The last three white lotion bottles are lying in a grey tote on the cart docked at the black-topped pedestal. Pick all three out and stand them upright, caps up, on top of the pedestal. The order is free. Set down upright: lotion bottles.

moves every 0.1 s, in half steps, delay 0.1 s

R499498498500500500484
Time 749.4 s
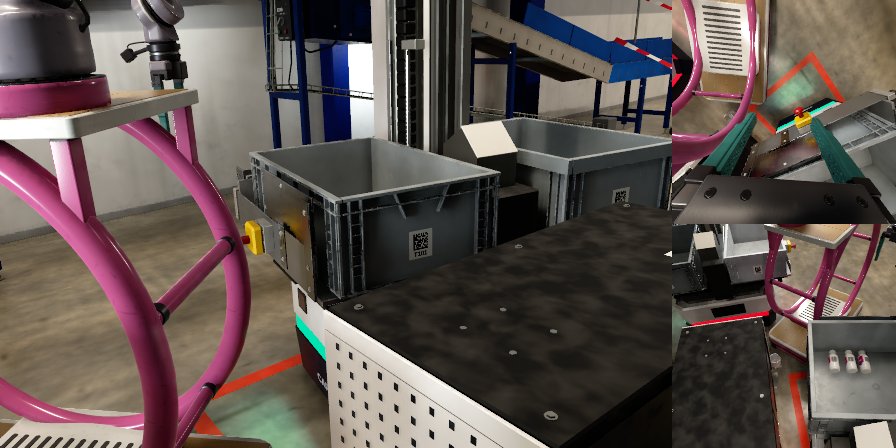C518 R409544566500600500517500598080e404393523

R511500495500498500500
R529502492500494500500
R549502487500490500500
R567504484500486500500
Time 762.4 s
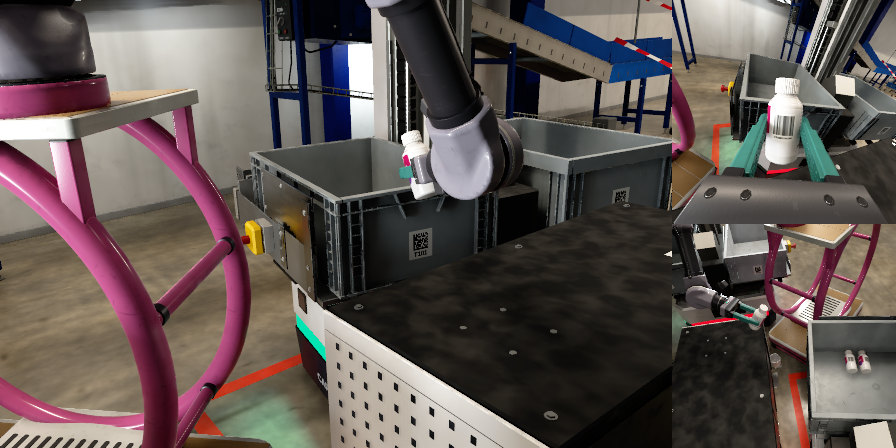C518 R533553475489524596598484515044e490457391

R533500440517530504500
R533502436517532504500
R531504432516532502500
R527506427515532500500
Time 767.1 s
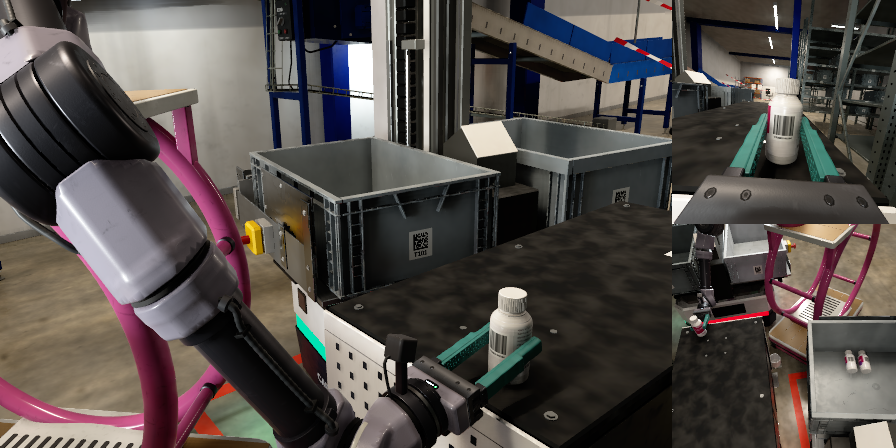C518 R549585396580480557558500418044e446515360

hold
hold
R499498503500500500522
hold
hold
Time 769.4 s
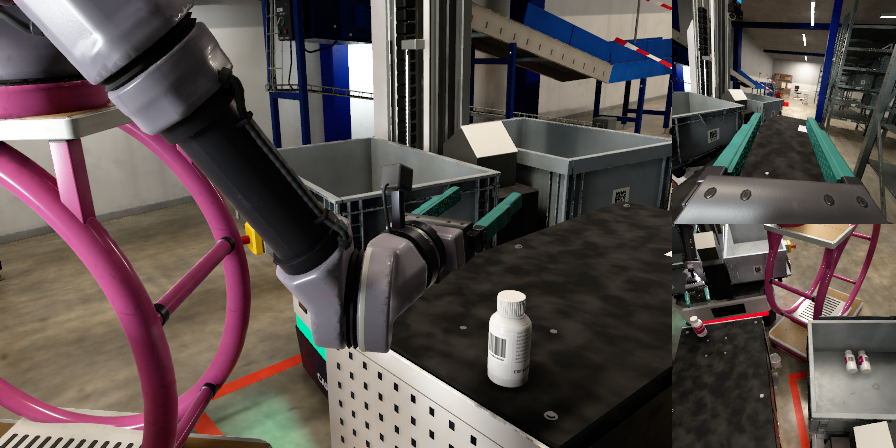C518 R542547414561488578578496438066e448474350

R483480592487466501500
R482482589487466501500
R479484588486466502493
R475486587485466500500
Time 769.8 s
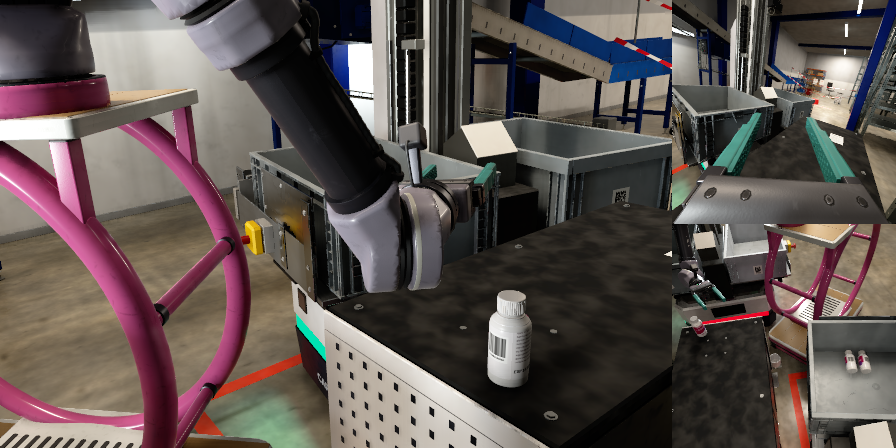C518 R539543433540497592591492460066e460465358

R475488587487466499500e547468543
R473490584487466499504
R472492582487466499495
R471494580484468498500
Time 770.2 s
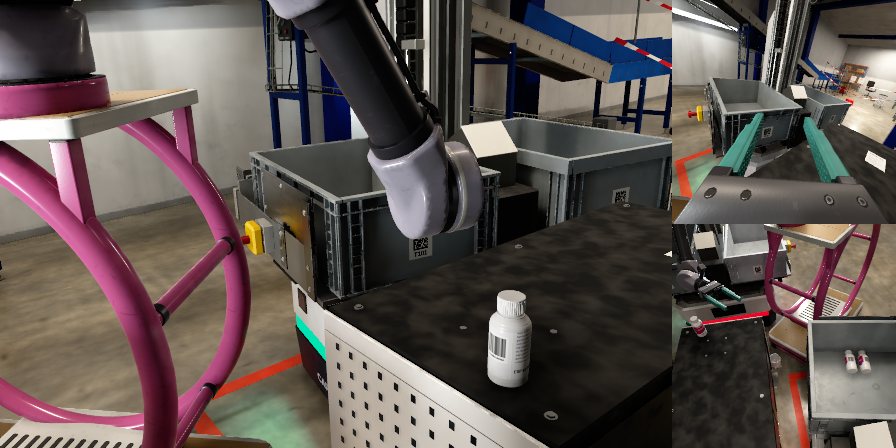C518 R534541452515507599598489485059e471457367

R473496577483470496500
R474498575483470496500
R475502572482468495500
R476504569482468493500
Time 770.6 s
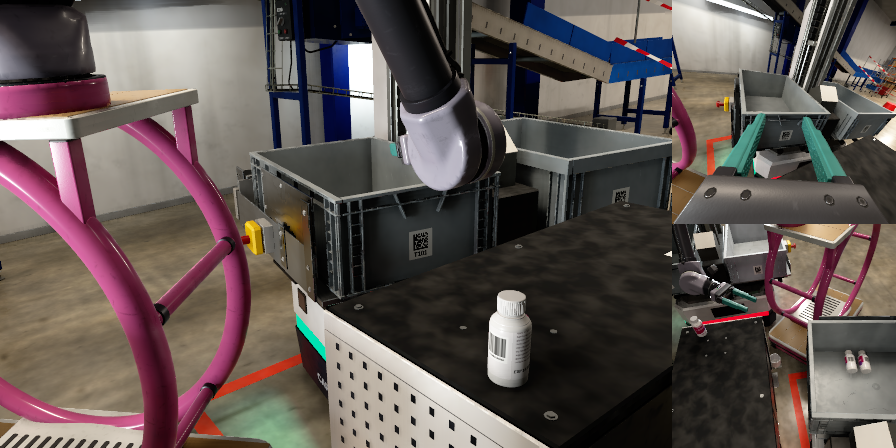C518 R529541466496517598599487507054e481449380

R477504567482468493500
R473504564482470495500
R474504561484470494500
R473504559483468492500
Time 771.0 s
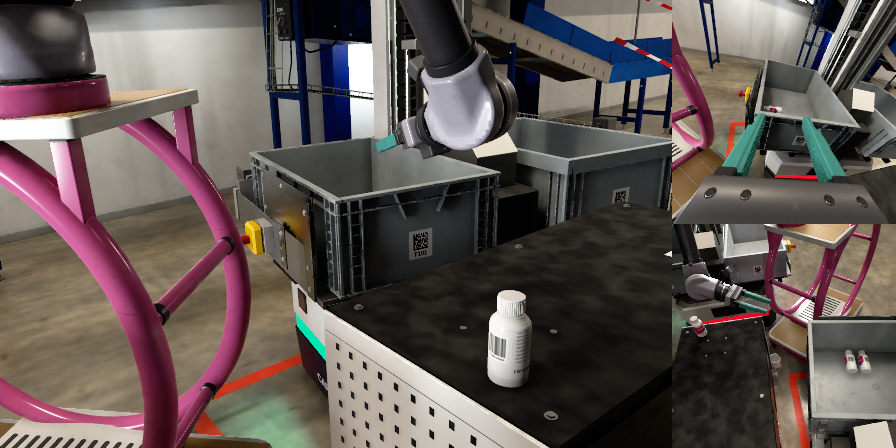C518 R523542483471532590593485535054e490443396

R475504559483468492500
R477504558485468491500
R477504558486468493500
R478502555485470491500
